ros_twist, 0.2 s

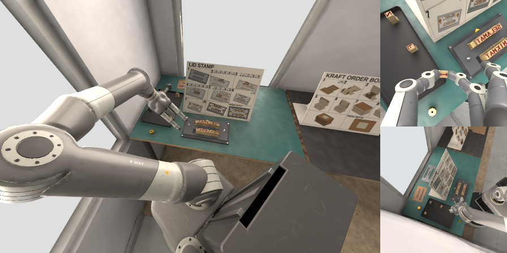R 447 -159 91, -9 -40 -91, -100 2 9, 15, tips 0 -20 175, 30 94 176, 0 17 178, -30 98 175. Base. Head -42 54. Camera -6 108 678, 43 -40 -81, -68 -74 0

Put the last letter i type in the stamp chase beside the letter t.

twist: {linear: {x: -0.277, y: -0.072, z: 0.000}, angular: {x: 0.02, y: 0.09, z: -1.89}}
gripper: {position: 0.000}
thumb: {thumb_x: 0.000, thumb_y: 0.000, thumb_z: 0.000}
index: {index_x: 0.000, index_y: 0.000, index_z: 0.000}
middle: {middle_x: 0.000, middle_y: 0.000, middle_z: 0.000}
ring: {ring_x: 0.000, ring_y: 0.000, ring_z: 0.000}
cmd_vel: {linear: {x: 0.000, y: 0.000}, angular: {z: 0.00}}
head: {pan: 0.00, tilt: 0.00}
